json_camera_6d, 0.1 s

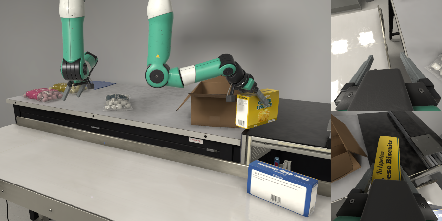R 360 -39 1251, 63 48 61, 60 20 -77, 61. L -469 -70 1595, -50 66 57, 58 -23 78, 80. Base. Camera 581, -1 -96 -27
{"right": {"position": [0.360, -0.039, 1.251], "rotation": [0.493, -0.855, 0.161, 0.603, 0.202, -0.772], "gripper": 0.061}, "left": {"position": [-0.469, -0.070, 1.595], "rotation": [-0.640, -0.720, 0.268, 0.584, -0.229, 0.779], "gripper": 0.080}, "base": [0.000, 0.000, 0.000]}

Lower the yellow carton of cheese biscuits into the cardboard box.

{"right": {"position": [0.360, -0.040, 1.251], "rotation": [0.492, -0.856, 0.160, 0.604, 0.203, -0.771], "gripper": 0.059}, "left": {"position": [-0.469, -0.071, 1.596], "rotation": [-0.639, -0.721, 0.267, 0.582, -0.227, 0.781], "gripper": 0.080}, "base": [0.003, -0.019, 0.069]}
